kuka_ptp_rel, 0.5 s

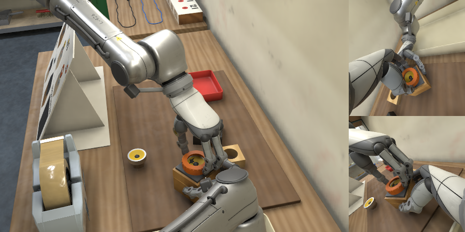R joints 26 3 -28 57 84 -43 -12, 574 108 49, -36 79 -50, 91 41 0, 66, tips 12 10 134, 25 91 135, 7 92 135, -10 92 131. L joints 42 45 -76 99 54 -34 1, 569 120 99, -1 1 -100, -43 90 1, 51, tips 13 -16 134, 26 -84 136, 6 -83 136, -11 -46 61. Torso joints 941. Base. Camera 341 -431 668, 25 75 -61, 93 -35 -5

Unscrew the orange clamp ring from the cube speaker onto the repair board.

R: PTP_REL {A1 0.14, A2 -0.05, A3 0.12, A4 -0.34, A5 0.20, A6 -0.08, A7 -0.27}
R: GRIP(50.7)
L: PTP_REL {A1 -20.58, A2 -19.35, A3 21.13, A4 0.05, A5 -48.31, A6 -33.23, A7 50.69}
L: GRIP(35.9)
L: SET_thumb({thumb_x 0.9, thumb_y -9.8, thumb_z -3.0})
L: SET_index({index_x -0.2, index_y 4.6, index_z -0.9})
L: SET_middle({middle_x 0.1, middle_y 4.5, middle_z -1.4})
